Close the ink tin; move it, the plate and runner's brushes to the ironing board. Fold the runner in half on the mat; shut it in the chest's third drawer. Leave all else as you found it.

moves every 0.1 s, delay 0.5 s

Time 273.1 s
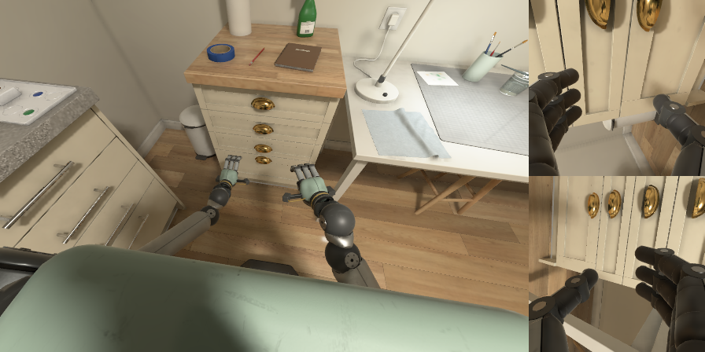C556 R530627334480550584489414549040t500470645i523528646m500528647r477528647e577632212 L463673381514534593495594466078t500549645i523453646m500453647r477453647e408627256 E508556

done
